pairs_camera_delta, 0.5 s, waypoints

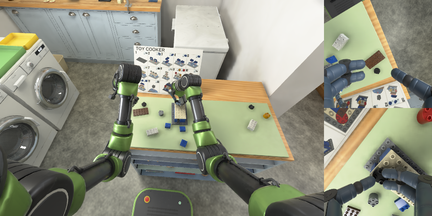R 88 -40 901, 1 55 83, 68 60 -41, 11, tips 0 -13 128, 12 15 130, -12 15 130. L -179 -36 760, 0 56 83, -82 -47 32, 44, tips 0 31 129, 12 -30 130, -12 -30 131. Base. Camera 793, 0 -56 -83

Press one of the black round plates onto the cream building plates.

R: position x=+1 y=-3 z=-7 rotation rx=-0.1 ry=+0.0 rz=+0.3 grip=+4 thumb thumb_x=+0 thumb_y=-3 thumb_z=+0 index index_x=+0 index_y=+2 index_z=+0 middle middle_x=+0 middle_y=+2 middle_z=+0 | L: position x=+0 y=+0 z=+0 grip=+1 thumb thumb_x=+0 thumb_y=+0 thumb_z=+0 index index_x=+0 index_y=+0 index_z=+0 middle middle_x=+0 middle_y=+0 middle_z=+0
